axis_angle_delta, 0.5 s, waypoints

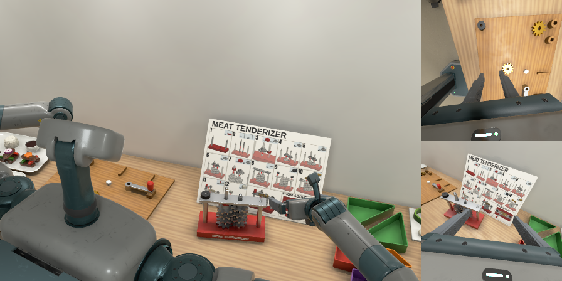R 608 -272 229, 65 53 -54, 63 -78 0, 128. L 428 429 138, 0 -1 -100, 97 24 0, 44. Base. Camera -460 -565 1169, 73 39 -57, 49 -87 2

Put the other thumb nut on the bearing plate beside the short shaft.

right position: 0.0 0.0 -0.1; rotation: 0.37 0.86 -0.36 0.1
left position: -5.1 14.7 -6.0; rotation: 0.02 0.00 1.00 15.7
base: 0.0 0.0 0.0
